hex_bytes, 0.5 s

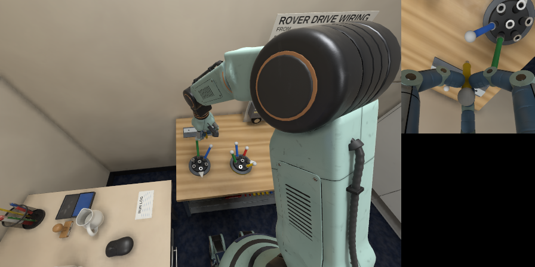R 22 544 432, 12 98 14, -99 13 -3, 7, tips 0 -13 131, 9 5 131, -10 6 131. Base. Camera 726, 0 78 62, 100 0 0

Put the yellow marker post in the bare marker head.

CA9ADC73F9316F17F5FFF800800800800800800800800800800800800
